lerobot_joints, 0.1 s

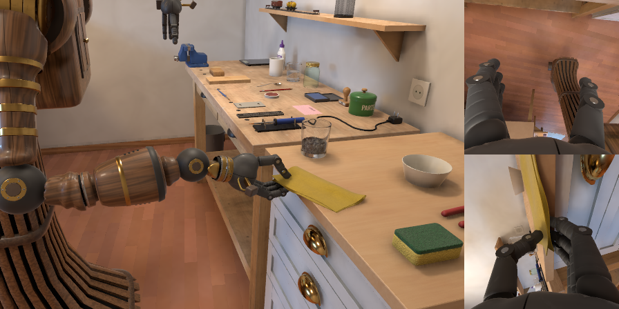R joints -10 26 106 7 -21 -161, 612 -365 902, 97 1 -26, -26 0 -97, 1, tips 0 -6 141, 23 13 147, 0 12 144, -23 13 146. L joints -10 141 121 -47 57 -68, 435 370 1152, 0 0 -100, 0 -100 0, 126, tips 0 76 145, 23 -74 147, 0 -74 147, -23 -74 147. Torso joints 770. Camera 280 -1101 1315, 24 88 -41, 97 -25 1
{"right_j1.pos": -10.0, "right_j2.pos": 26.5, "right_j3.pos": 106.4, "right_j4.pos": 7.5, "right_j5.pos": -20.7, "right_j6.pos": -160.7, "right_grip.pos": 1, "right_thumb_x.pos": 0.0, "right_thumb_y.pos": -6.4, "right_thumb_z.pos": 141.4, "right_index_x.pos": 23.0, "right_index_y.pos": 13.2, "right_index_z.pos": 146.6, "right_middle_x.pos": 0.0, "right_middle_y.pos": 12.2, "right_middle_z.pos": 144.5, "right_ring_x.pos": -23.0, "right_ring_y.pos": 13.2, "right_ring_z.pos": 146.4, "left_j1.pos": -10.0, "left_j2.pos": 141.0, "left_j3.pos": 120.5, "left_j4.pos": -47.4, "left_j5.pos": 57.4, "left_j6.pos": -67.7, "left_grip.pos": 100, "left_thumb_x.pos": 0.0, "left_thumb_y.pos": 75.8, "left_thumb_z.pos": 144.9, "left_index_x.pos": 23.0, "left_index_y.pos": -74.1, "left_index_z.pos": 146.5, "left_middle_x.pos": 0.0, "left_middle_y.pos": -74.1, "left_middle_z.pos": 146.5, "left_ring_x.pos": -23.0, "left_ring_y.pos": -74.1, "left_ring_z.pos": 146.5, "t1.pos": 770.4}

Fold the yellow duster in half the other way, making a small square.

{"right_j1.pos": -10.0, "right_j2.pos": 26.4, "right_j3.pos": 106.3, "right_j4.pos": 7.5, "right_j5.pos": -20.7, "right_j6.pos": -160.8, "right_grip.pos": 0, "right_thumb_x.pos": 0.0, "right_thumb_y.pos": 7.0, "right_thumb_z.pos": 134.6, "right_index_x.pos": 23.0, "right_index_y.pos": 13.0, "right_index_z.pos": 146.6, "right_middle_x.pos": 0.0, "right_middle_y.pos": 1.1, "right_middle_z.pos": 139.4, "right_ring_x.pos": -23.0, "right_ring_y.pos": 13.3, "right_ring_z.pos": 146.5, "left_j1.pos": -10.1, "left_j2.pos": 141.1, "left_j3.pos": 120.5, "left_j4.pos": -47.3, "left_j5.pos": 57.4, "left_j6.pos": -67.8, "left_grip.pos": 100, "left_thumb_x.pos": 0.0, "left_thumb_y.pos": 75.8, "left_thumb_z.pos": 144.9, "left_index_x.pos": 23.0, "left_index_y.pos": -74.1, "left_index_z.pos": 146.5, "left_middle_x.pos": 0.0, "left_middle_y.pos": -74.1, "left_middle_z.pos": 146.5, "left_ring_x.pos": -23.0, "left_ring_y.pos": -74.1, "left_ring_z.pos": 146.5, "t1.pos": 770.3}
